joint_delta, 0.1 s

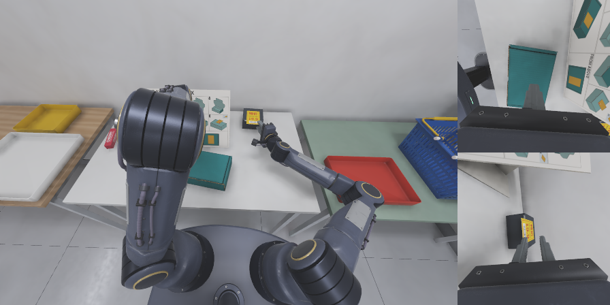R joints 46 90 74 101 7 -38 -14, 668 -90 123, 91 35 -22, 24 0 97, 24. L joints -58 43 -75 100 23 64 67, 448 201 197, 0 0 -100, 100 -6 0, 0. Torso joints 505. Base. Camera 46 7 710, 59 6 -80, 10 -99 0

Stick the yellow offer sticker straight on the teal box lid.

R507535496463455556502503
